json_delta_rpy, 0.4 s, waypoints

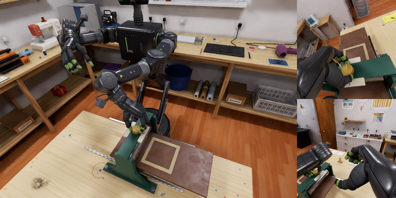R 581 42 1278, 17 68 -71, 94 10 32, 63, tips 15 8 125, 21 86 126, 4 86 125, -12 87 122, -28 89 109. L 658 299 1076, 18 6 -98, 28 -96 -1, 27, tips 14 -26 124, 21 -68 126, 4 -69 125, -12 -61 122, -28 -63 109. Camera 997 533 1589, -68 -33 -66, -41 91 -4

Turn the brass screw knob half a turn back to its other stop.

{"right": {"position": {"x": -0.9, "y": -0.3, "z": 0.4}, "thumb": {"thumb_x": 0.1, "thumb_y": -0.3, "thumb_z": 0.0}, "index": {"index_x": 0.0, "index_y": 0.5, "index_z": 0.0}, "middle": {"middle_x": 0.0, "middle_y": 0.2, "middle_z": 0.0}, "ring": {"ring_x": 0.0, "ring_y": -0.2, "ring_z": 0.0}, "little": {"little_x": 0.0, "little_y": 0.0, "little_z": 0.1}}, "left": {"position": {"x": -0.7, "y": -0.6, "z": 1.9}, "rotation": {"roll": -0.2, "pitch": -0.2, "yaw": -0.1}, "grip": 0.32, "thumb": {"thumb_x": 0.2, "thumb_y": 1.2, "thumb_z": 0.1}, "index": {"index_x": 0.3, "index_y": -2.7, "index_z": 0.3}, "middle": {"middle_x": -0.1, "middle_y": -1.1, "middle_z": 0.0}, "ring": {"ring_x": 0.0, "ring_y": -2.0, "ring_z": 0.0}, "little": {"little_x": 0.0, "little_y": -2.0, "little_z": 0.0}}}
